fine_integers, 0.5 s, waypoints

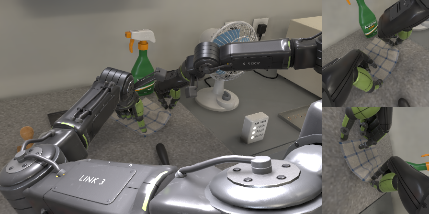R 648 -22 38, 24 -23 -94, 67 74 -1, 0, tips 13 40 125, 16 53 126, 6 45 64, -11 42 57, -22 42 52. L 599 87 32, -9 -32 -94, -98 22 2, 21, tips 14 -22 124, 15 -72 126, 6 -44 74, -10 -40 66, -21 -40 59. Camera -58 380 531, 75 -40 -52, -45 -89 4
64815,-2168,3810,10145,26398,-1873,0,1339,3952,12479,1648,5341,12605,611,4481,6388,-1054,4244,5676,-2159,4199,5166,59931,8706,3219,17844,-22243,2799,2100,1443,-2209,12381,1542,-7234,12593,625,-4385,7403,-965,-4020,6558,-2124,-3957,5921

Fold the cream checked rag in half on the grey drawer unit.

64789,-2171,3824,10146,26398,-1874,0,1597,5072,12122,1789,4147,12183,612,4378,6423,-1073,4257,5643,-2135,4077,5207,59608,8998,3013,17849,-22244,2754,2047,1539,-2258,12451,1537,-7280,12591,624,-4387,7356,-975,-4026,6540,-2130,-3938,5832
